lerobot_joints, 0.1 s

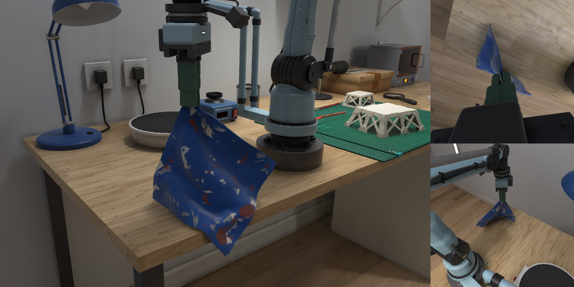R joints -8 -6 101 0 91 62, 312 45 947, -1 0 -100, -81 -59 1, 3. Camera 674 582 1084, -58 -75 -32, -79 61 0
{"j1.pos": -8.1, "j2.pos": -6.4, "j3.pos": 101.1, "j4.pos": 0.1, "j5.pos": 90.6, "j6.pos": 61.8, "grip.pos": 3}

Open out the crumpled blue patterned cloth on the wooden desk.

{"j1.pos": -3.9, "j2.pos": -0.1, "j3.pos": 91.9, "j4.pos": -0.2, "j5.pos": 90.2, "j6.pos": 67.6, "grip.pos": 1}
